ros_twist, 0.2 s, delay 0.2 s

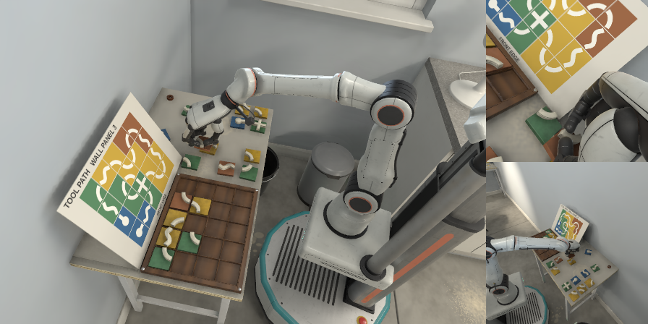R 636 50 61, 6 2 -100, 84 55 6, 0, tips 25 51 154, 26 80 156, 9 64 89, -14 60 80, -31 59 73. Base. Camera 312 756 930, 14 -62 -77, -93 -35 11

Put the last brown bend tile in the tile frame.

twist: {linear: {x: -0.022, y: 0.104, z: -0.001}, angular: {x: 0.00, y: 0.02, z: 1.13}}
gripper: {position: 0.000}
thumb: {thumb_x: 0.000, thumb_y: 0.000, thumb_z: 0.000}
index: {index_x: 0.000, index_y: 0.000, index_z: 0.000}
middle: {middle_x: 0.000, middle_y: 0.000, middle_z: 0.000}
ring: {ring_x: 0.000, ring_y: 0.000, ring_z: 0.000}
little: {little_x: 0.000, little_y: 0.000, little_z: 0.000}
cmd_vel: {linear: {x: 0.000, y: 0.000}, angular: {z: 0.00}}
